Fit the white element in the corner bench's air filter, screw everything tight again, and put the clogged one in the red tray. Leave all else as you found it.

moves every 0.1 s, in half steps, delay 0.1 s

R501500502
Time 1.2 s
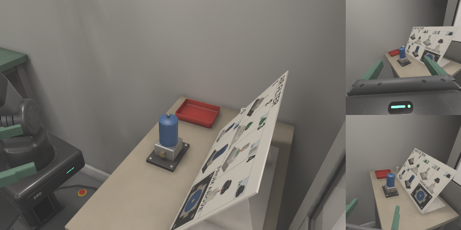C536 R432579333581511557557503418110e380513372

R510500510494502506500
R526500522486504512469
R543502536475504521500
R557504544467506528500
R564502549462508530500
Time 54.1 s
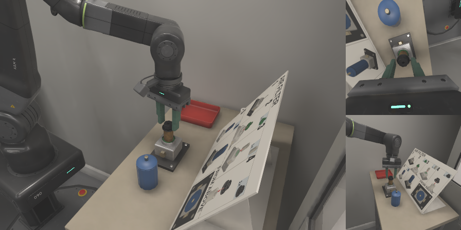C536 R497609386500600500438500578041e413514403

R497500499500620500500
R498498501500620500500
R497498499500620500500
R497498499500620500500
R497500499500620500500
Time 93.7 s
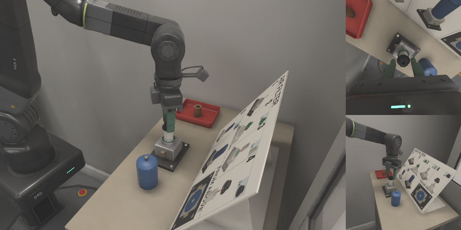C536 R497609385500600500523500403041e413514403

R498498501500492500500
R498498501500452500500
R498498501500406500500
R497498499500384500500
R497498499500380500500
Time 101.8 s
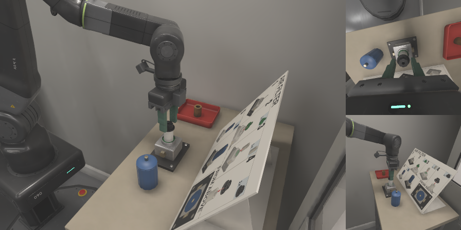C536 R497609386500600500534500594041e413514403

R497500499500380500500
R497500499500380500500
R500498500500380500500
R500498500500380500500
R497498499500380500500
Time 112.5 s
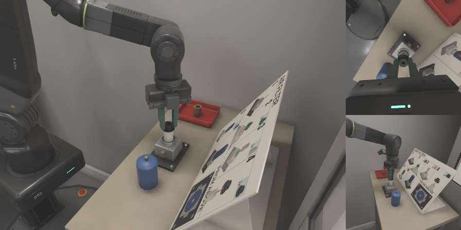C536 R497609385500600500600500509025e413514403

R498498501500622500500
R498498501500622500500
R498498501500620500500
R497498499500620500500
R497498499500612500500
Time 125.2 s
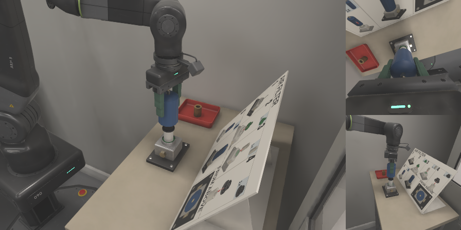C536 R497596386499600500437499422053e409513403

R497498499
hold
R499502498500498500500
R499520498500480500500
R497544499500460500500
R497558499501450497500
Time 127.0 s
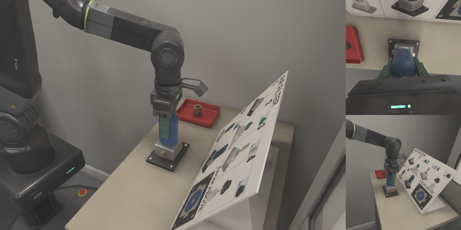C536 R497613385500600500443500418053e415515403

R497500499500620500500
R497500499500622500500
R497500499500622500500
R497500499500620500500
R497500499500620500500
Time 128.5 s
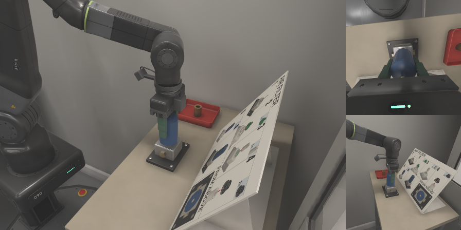C536 R497613386500600500572500569053e415515403

R499500498500622500500
R497500499500620500500
R497500499500620500500
R497500499500622500500
R497500499500622500500
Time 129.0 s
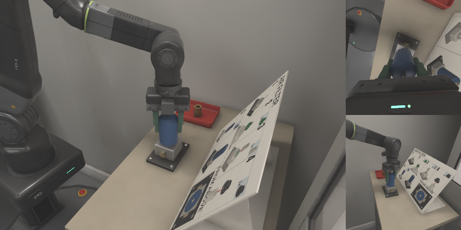C536 R497613386500600500597500476053e415515403

R497500499500620500500
R497500499500620500500
R497500499500612500500
R497500499500572500500
R497500499500528500500
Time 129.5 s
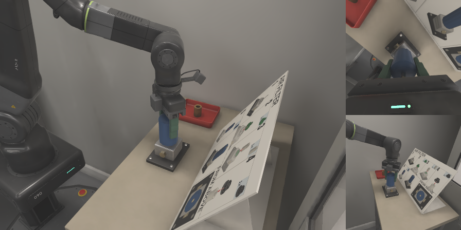C536 R497613386500600500528500404053e415515403

hold
hold
R497498499
hold
hold
hold
hold
hold
hold
hold
R497498499500500500516
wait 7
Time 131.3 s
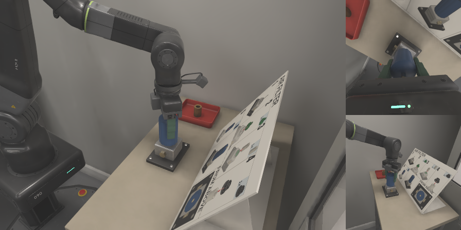C536 R497613385500600500523500403069e415515403

hold
R498500501500468500500
R497500499500420500500
R497500499500390500500
R499500498500382500500
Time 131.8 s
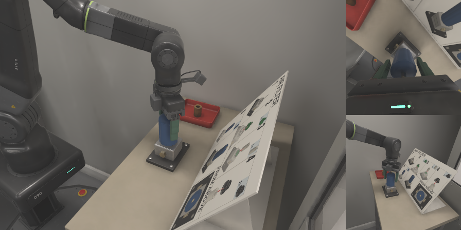C536 R497614385500600500566500424069e415515403

R498498501500380500500
R498498501500380500500
R497498499500380500500
R497498499500380500500
R497498499500380500500
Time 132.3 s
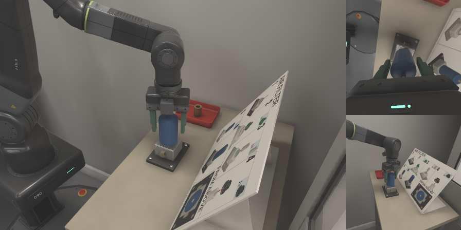C536 R497613385500600500599500514069e415515403

R497498499500380500500
R499498498500380500500
R497498499500380500500
R498500501500380500500
R498500501500380500500
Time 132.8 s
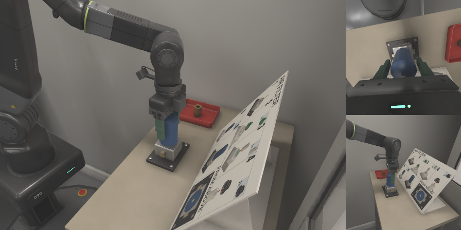C536 R497613385500600500532500595069e415515403

R497498499500380500500
R497498499500380500500
R497498499500380500500
R498500501500380500500
R499498498500380500500
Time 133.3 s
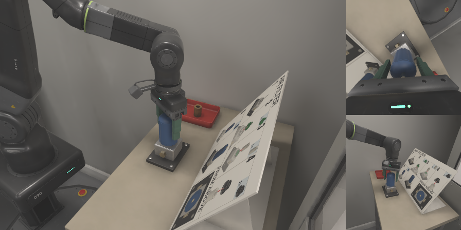C536 R497613385500600500429500571069e415515403

R499498498500380500500
R497498499500380500500
R498500501499380498500
R498500501499380498500
R497498499500380500500
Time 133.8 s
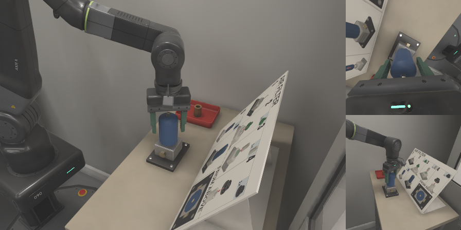C536 R497613386500600500409500458069e415515403

R497498499500380500500
R497498499500382500460
R497498499500412500460
R498498501500458500460
R500500500500490500460
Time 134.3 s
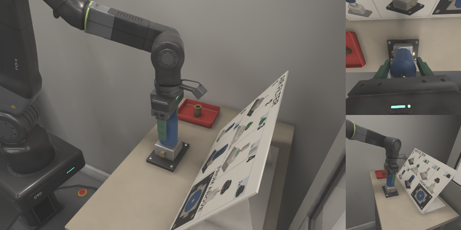C536 R497613385500600500470500405057e415515403

R497500499500500500460
R497500499500500500490
R497500499500500500490
R497500499500532500490
R497500499500580500500
R497500499500610500500
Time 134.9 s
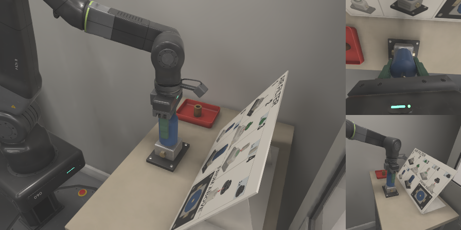C536 R497613386500600500456500410053e415515403

R499500498500618500500
R499500498500620500500
R499500498500620500500
R497500499500620500500
R497500499500620500500
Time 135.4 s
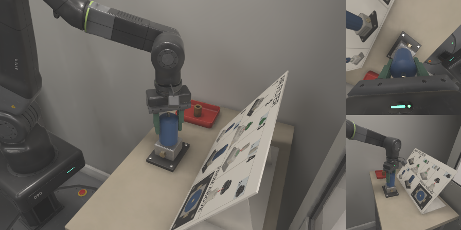C536 R497613386500600500400500509053e415515403

R497500499500620500500
R497500499500620500500
R497500499500620500500
R497500499500620500500
R497500499500620500500
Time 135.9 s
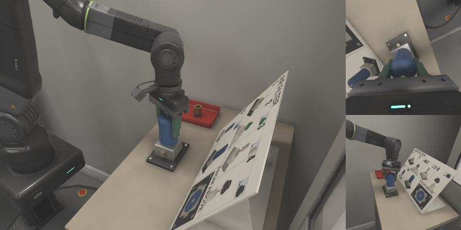C536 R497614386500600500463500593053e415515403

R497500499500620500500
R497500499500620500500
R497500499500620500500
R497500499500620500500
R497500499500620500500
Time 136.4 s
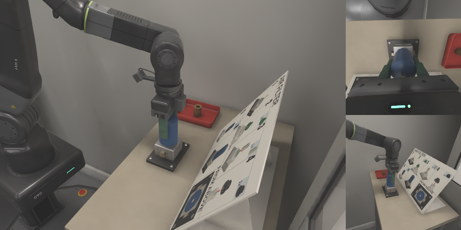C536 R497614385500600500558500582053e415515403

R497500499500620500500
R497500499500620500500
R497500499500622500500
R497500499500622500500
R497500499500620500500
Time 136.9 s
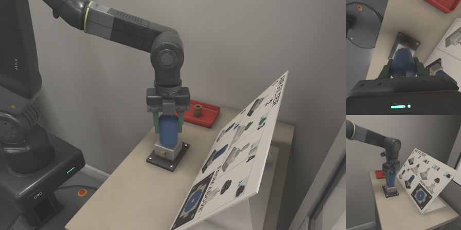C536 R497614385500600500599500484053e415515403

R497500499500620500500
R497500499500620500500
R498500501500620500500
R498500501500590500500
R497500499500542500500
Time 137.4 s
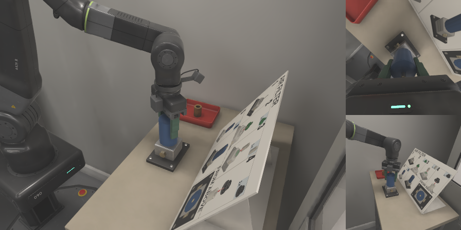C536 R497614385500600500532500405053e415515403

hold
hold
R497500499500500500516
hold
hold
hold
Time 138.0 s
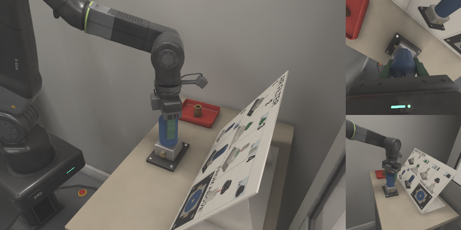C536 R497614385500600500523500403069e415515403

R500498500500488500500
R500498500500446500500
R498498501500404500500
R497498499502384499500
R497498499502380499500
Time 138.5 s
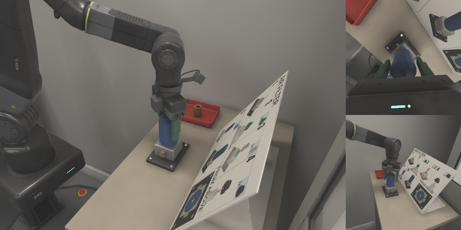C536 R497614386500600500573500432069e415515403

R497498499500380500500
R498498501500380500500
R497500499500380500500
R499500498500380500500
R497498499500380500500
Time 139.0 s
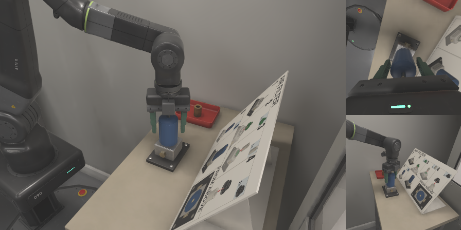C536 R497614385500600500594500535069e415515403

R497498499500380500500
R497498499500380500500
R498500501500380500500
R498500501500380500500
R497498499500380500500
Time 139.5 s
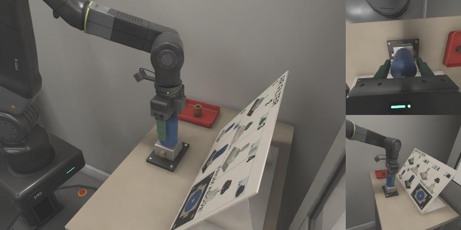C536 R497614386500600500521500598069e415515403

R497498499500380500500
R497498499500380500500
R498498501500380500500
R499498498500380500500
R499500498500380500500
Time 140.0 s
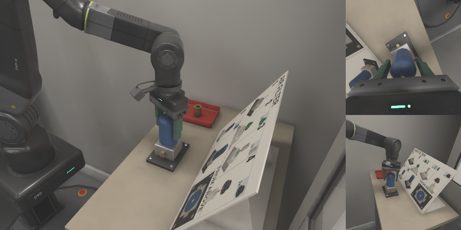C536 R497614386500600500422500563069e415515403

R497500499500380500500
R498498501500380500500
R498498501500380500500
R497498499502380499500
R497500499502380499500
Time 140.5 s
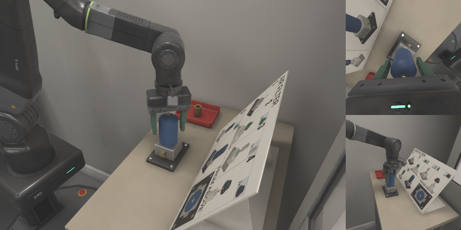C536 R497614386499600500409499458069e415515403

R497498499499380498500
R498498501499390498460
R497498499500434500460
R499500498500478500460
hold
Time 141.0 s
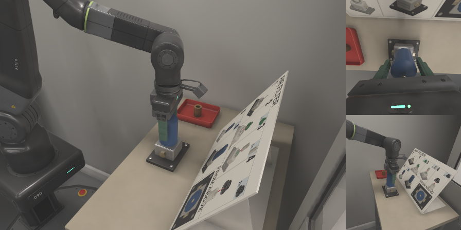C536 R497614385500600500471500404053e415515403

R497498499500500500460
R497498499500500500490
R497498499500510500490
R497498499500554500490
R497498499500598500500
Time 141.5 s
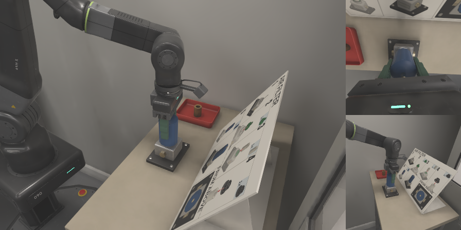C536 R497614385500600500447500415053e415515403

R497498499500616500500
R497498499500620500500
R497498499500620500500
R497498499500620500500
R497498499500620500500
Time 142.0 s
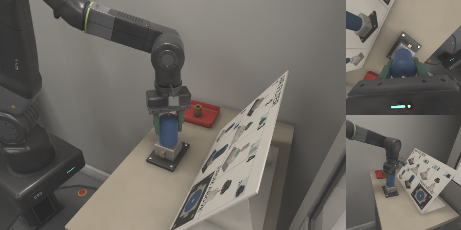C536 R497614385500600500400500509053e415515403

R497498499500620500500
R497498499500620500500
R497498499500620500500
R497498499500620500500
R497498499500620500500
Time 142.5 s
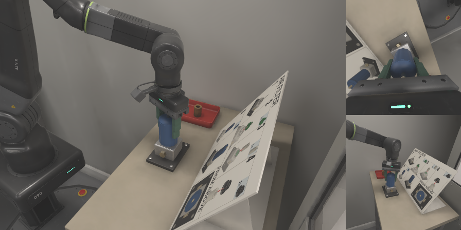C536 R497614386500600500453500588053e415515403

R497498499500620500500
R497498499500620500500
R497498499500620500500
R497498499500620500500
R497498499500620500500
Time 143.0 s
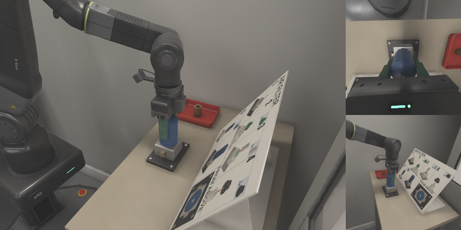C536 R497614386500600500567500575053e415515403

R497498499500620500500
R497498499500620500500
R497498499500622500500
R497498499500622500500
R497498499500620500500
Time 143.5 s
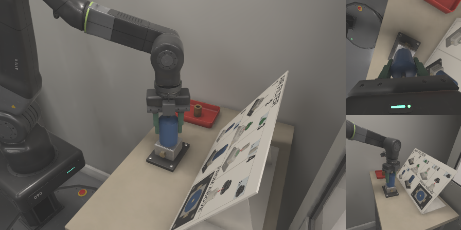C536 R497614386500600500599500484053e415515403

R497498499500620500500
R497498499500620500500
R497498499500620500500
R497498499500608500500
R497498499500566500500
